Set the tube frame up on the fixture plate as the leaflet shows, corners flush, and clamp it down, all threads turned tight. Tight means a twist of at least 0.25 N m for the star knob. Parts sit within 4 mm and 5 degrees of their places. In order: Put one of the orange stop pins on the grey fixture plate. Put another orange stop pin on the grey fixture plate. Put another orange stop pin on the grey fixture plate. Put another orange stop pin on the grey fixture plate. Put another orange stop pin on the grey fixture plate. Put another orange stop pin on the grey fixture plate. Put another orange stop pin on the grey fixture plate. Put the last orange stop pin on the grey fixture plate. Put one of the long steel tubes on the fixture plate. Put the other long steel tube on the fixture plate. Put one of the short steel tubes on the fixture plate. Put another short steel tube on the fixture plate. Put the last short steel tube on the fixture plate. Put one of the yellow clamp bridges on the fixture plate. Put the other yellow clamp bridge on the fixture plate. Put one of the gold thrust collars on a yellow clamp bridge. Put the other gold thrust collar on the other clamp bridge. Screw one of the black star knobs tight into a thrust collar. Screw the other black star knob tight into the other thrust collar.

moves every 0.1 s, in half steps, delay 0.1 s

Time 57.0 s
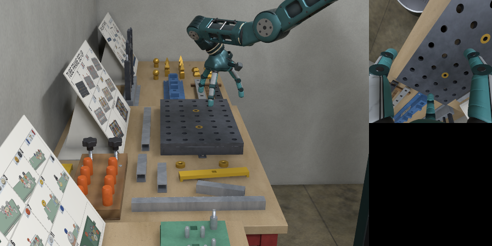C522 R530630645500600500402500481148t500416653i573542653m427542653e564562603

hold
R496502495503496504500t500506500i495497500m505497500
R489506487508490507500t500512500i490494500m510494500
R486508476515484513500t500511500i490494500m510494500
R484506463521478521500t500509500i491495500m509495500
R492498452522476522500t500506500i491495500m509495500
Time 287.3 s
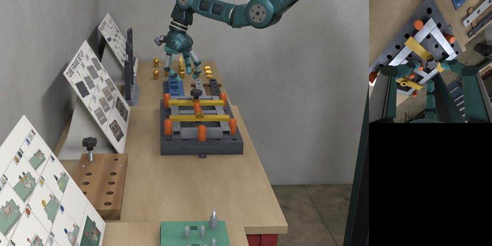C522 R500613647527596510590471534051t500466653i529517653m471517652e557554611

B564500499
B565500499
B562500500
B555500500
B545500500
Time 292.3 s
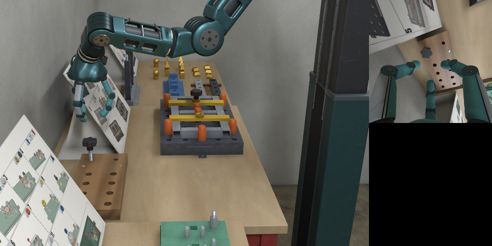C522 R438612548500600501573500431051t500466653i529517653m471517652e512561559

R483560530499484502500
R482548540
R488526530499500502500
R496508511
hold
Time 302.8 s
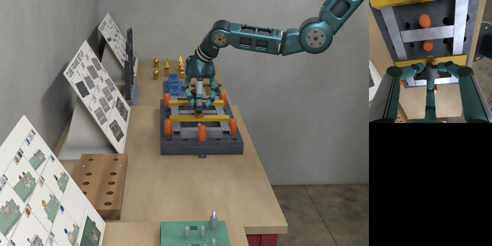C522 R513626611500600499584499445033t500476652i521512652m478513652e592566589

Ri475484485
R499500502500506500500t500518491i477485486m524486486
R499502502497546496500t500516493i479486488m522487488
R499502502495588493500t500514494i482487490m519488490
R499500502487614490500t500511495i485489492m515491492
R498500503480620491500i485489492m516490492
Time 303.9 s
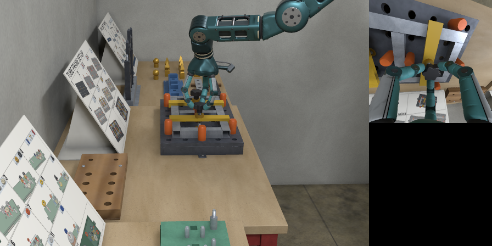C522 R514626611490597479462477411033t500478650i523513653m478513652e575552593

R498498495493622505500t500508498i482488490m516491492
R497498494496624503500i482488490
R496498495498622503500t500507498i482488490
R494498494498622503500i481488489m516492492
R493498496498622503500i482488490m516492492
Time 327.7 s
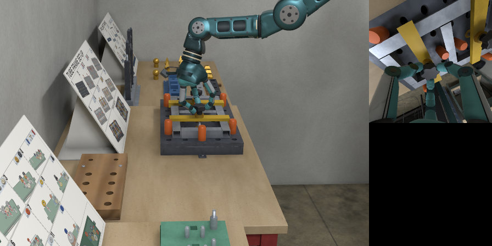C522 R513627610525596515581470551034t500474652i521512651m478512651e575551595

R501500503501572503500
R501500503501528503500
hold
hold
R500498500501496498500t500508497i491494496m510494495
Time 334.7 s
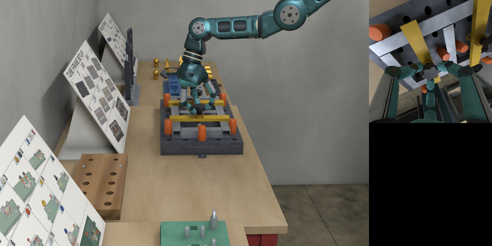C522 R513628610522596519572471563035t500474652i522513651m478513652e575551595

R500498504502568501500i479486488m520487488
R501498503502566501500i480486488m520487488
R501498503502544501500i480486489m520487489
R502498501502520501500i480486489m520487489
R502498501i480486489m521487489
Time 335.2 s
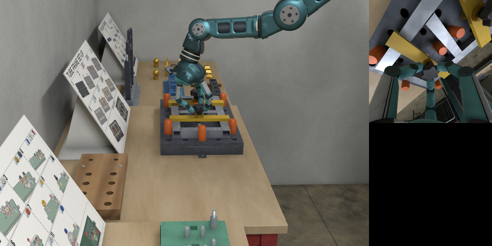C522 R513628610528596507592471526035t500474651i522512651m478513651e575551595

Ri480486489m521487489
Rt500513495i484489492m516490492
R502500501t500504499i494496498m506496498
Rt500499500i501500500m499500500
Rt500499500
R502500501t500499500i501501500m499501500
R502498501t500499500i501501500m498501500
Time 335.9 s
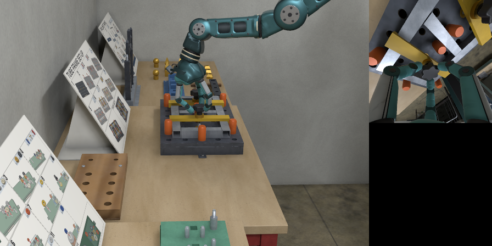C522 R513628610528596506593471524038t500471652i523513652m476514652e575551595

R499492502t500497500i502501500m497502500
R499470502t500498499i502501499
R499446497
R509432475499496502500i502501500m499501500
R518432451495490504500t500499501i502501501m498501500
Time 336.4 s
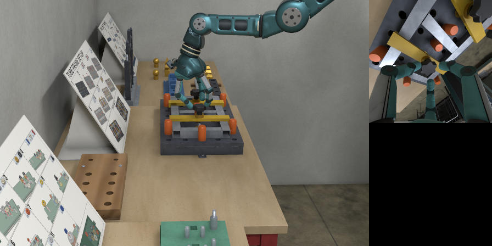C522 R513622610528596507593471523045t500468651i526515651m473515652e577553594

R522454441494486506500i502501501
R522478441494486506500i502501501
R522494441493486508500
R524500438494484510500
R529502420491478516500
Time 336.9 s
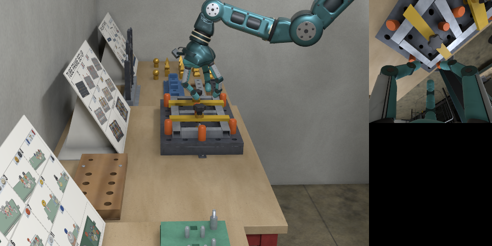C522 R517612598522597506592477532049t500467652i528516652m472516652e586562588

R536500399489472519500
R542498388491468520500
R540498392492468518500
R532500410494474515500
R523502435495482509500
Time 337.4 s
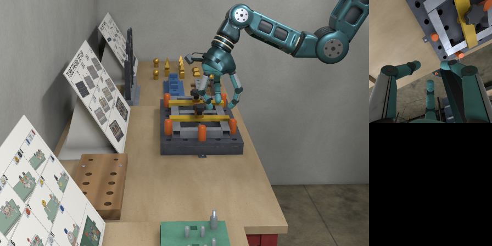C522 R527612571504600502582496556049t500467652i528516652m471516652e602572580

R512502466498490503500
hold
hold
hold
hold
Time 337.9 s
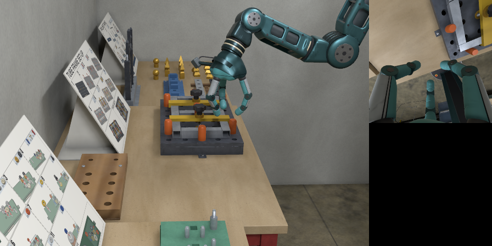C522 R530612563500600500577500563049t500467652i528516652m471516652e607573578

hold
hold
hold
hold
hold
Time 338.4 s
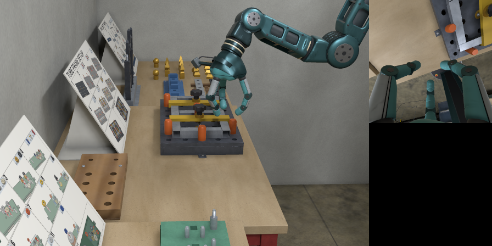C522 R530612563500600500577500563049t500467652i528516652m471516652e607573578

hold
hold
hold
hold
hold
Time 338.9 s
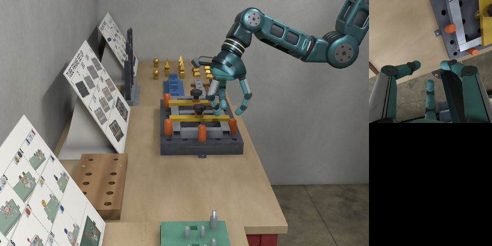C522 R530612563500600500577500563049t500467652i528516652m471516652e606573578

done
